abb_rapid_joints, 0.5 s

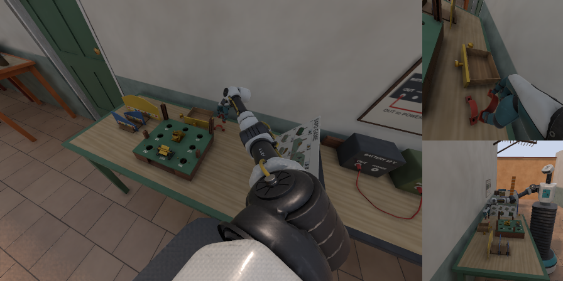R joints 42 48 46 53 -63 -20, 514 -644 90, 0 10 -99, 98 -21 -2, 28, tips 15 16 124, 16 74 125, 6 45 63, -10 42 56, -22 42 51. Torso joints 326. Base. Head -46 46. Camera 72 -64 665, 45 -50 -74, -72 -70 3
MoveAbsJ [41.8,48.1,46.2,52.6,-63.2,-20.2], vmax, fine, tool0;
g_MoveTo 28.1;
Set_thumb [15.1,16.3,124.2];
Set_index [15.6,73.6,125.2];
Set_middle [6.4,45.2,62.5];
Set_ring [-10.0,42.2,55.9];
Set_little [-21.9,41.8,50.8];
Set_torso [326.1];
Set_base [0.0,0.0,0.0];
Set_head [-45.8,45.9];

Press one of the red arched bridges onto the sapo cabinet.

MoveAbsJ [55.2,39.7,44.4,46.8,-72.6,-26.6], vmax, fine, tool0;
g_MoveTo 12.9;
Set_thumb [16.3,34.2,121.1];
Set_index [17.6,56.4,121.6];
Set_middle [6.5,44.5,63.0];
Set_ring [-10.1,42.8,55.7];
Set_little [-21.6,41.9,50.5];
